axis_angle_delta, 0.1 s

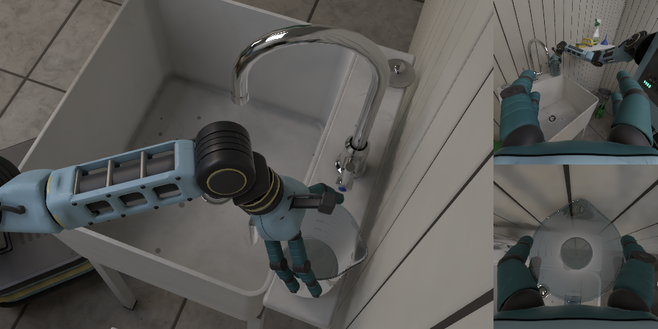R 558 -627 437, 44 -37 -82, -64 -77 0, 112, tips 19 -67 129, 19 71 128, -19 68 130, -19 -65 131. L 340 62 683, 2 -100 -7, -100 -3 8, 112, tips 19 66 131, 19 -66 131, -19 -66 131, -19 66 131. Camera 376 -824 1183, 17 41 -89, 92 -40 -1

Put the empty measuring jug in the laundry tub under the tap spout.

right position: 0.1 0.0 -0.1; rotation: 0.48 0.87 -0.10 0.1; thumb: 0.0 0.3 0.1; index: 0.0 -0.4 0.2; middle: 0.0 -0.3 0.1; ring: 0.0 0.9 0.1
left position: 0.0 0.0 0.0
